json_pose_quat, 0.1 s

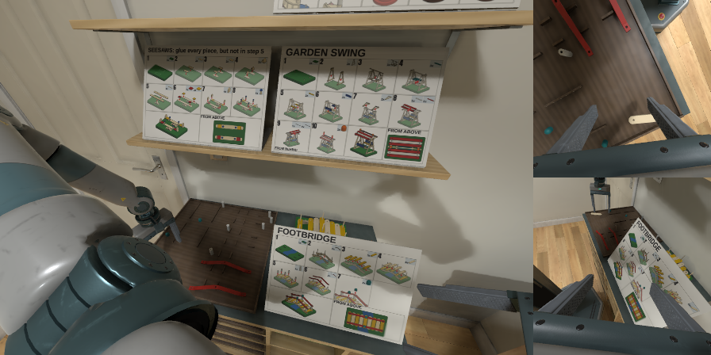R 392 -60 344, -1 71 -71, 100 1 0, 113. L 181 644 76, 1 -1 -100, -99 -17 0, 99. Base. Head 42 36. Camera 118 60 744, 60 54 -59, 67 -74 0
{"right": {"position": [0.392, -0.060, 0.344], "rotation": [0.273, -0.651, -0.656, -0.268], "gripper": 0.113}, "left": {"position": [0.181, 0.644, 0.076], "rotation": [0.002, 0.765, -0.644, 0.006], "gripper": 0.099}, "base": [0.000, 0.000, 0.000], "head": [0.732, 0.629]}

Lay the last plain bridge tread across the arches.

{"left": {"position": [0.136, 0.678, 0.071], "rotation": [0.000, 0.755, -0.656, -0.001]}}
